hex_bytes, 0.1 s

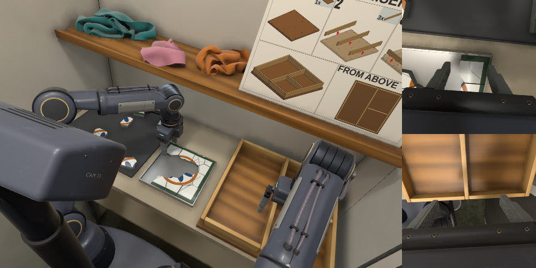R 275 544 278, 0 100 0, 91 0 -41, 110. L -41 677 609, 0 100 0, 42 0 91, 66. Base. Camera 717, 8 70 71, 99 -12 0

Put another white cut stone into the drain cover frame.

8008008008008008000008FA7837F58008007F1608800800800
